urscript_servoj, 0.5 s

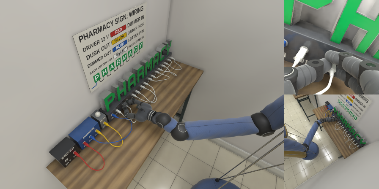R joints 7 3 -40 92 43 -24 72, 841 11 875, 96 -6 -26, 3 -95 32, 0, tips 0 -10 174, 15 -2 175, -15 13 178. Torso joints 880. Base. Camera 427 470 1608, 38 -58 -72, -83 -56 1
servoj([0.1220, 0.0581, -0.7063, 1.6070, 0.7567, -0.4168, 1.2594])
rq_move(255)
set_thumb([0.000, -0.010, 0.174])
set_index([0.015, -0.002, 0.175])
set_middle([-0.015, 0.013, 0.178])
set_torso([0.880])
set_base([0.000, 0.000, 0.0000])

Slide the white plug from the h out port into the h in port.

servoj([0.1335, 0.0549, -0.6987, 1.5913, 0.7460, -0.4151, 1.2670])
set_thumb([0.000, 0.012, 0.162])
set_index([0.015, -0.016, 0.168])
set_middle([-0.015, -0.010, 0.168])
